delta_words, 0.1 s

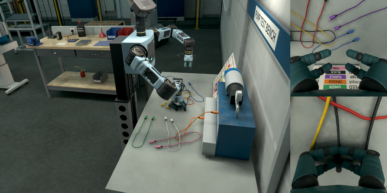R 181 926 1386, 1 100 1, 94 0 -34, 0, tips 19 -5 107, 19 6 108, -19 12 107, -19 -12 107. L 297 732 1660, 0 100 0, 26 0 97, 29, tips 19 23 109, 19 -23 110, -19 -23 110, -19 23 110. Base. Camera 917, -3 50 87, 100 6 0

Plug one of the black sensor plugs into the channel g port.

R left 1 up 17 near 1 tipaway 0t500513488i500481481m500480482r500519483 L right 0 open 1t500501499i500500500m500500500r500500500 B500500500
